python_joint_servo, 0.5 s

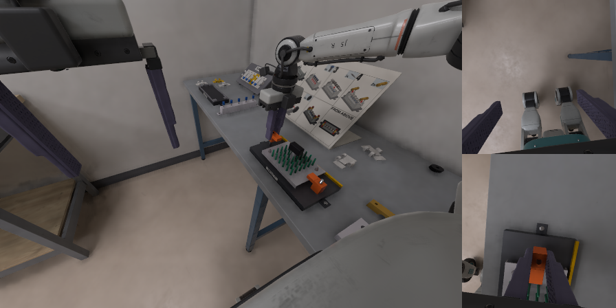R joints -46 131 37 87 -61 76 -158, 495 -374 71, 0 0 -100, 0 -100 0, 22. L joints 111 14 -68 90 -67 115 -94, 371 31 248, 0 0 -100, 0 -100 0, 128. Torso joints 280. Base. Head -26 43. Camera 145 -36 405, 66 -32 -68, -44 -90 0
right.servo_j([-0.806, 2.290, 0.650, 1.518, -1.067, 1.334, -2.764])
right.gripper.move(0.022)
left.servo_j([1.941, 0.241, -1.188, 1.574, -1.171, 2.009, -1.643])
left.gripper.move(0.128)
torso.move(0.280)
base.move(0.000, 0.000, 0.000)
head.move(-0.450, 0.749)

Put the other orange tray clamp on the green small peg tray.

right.servo_j([-0.825, 2.288, 0.643, 1.524, -1.075, 1.306, -2.761])
right.gripper.move(0.000)
head.move(-0.448, 0.749)
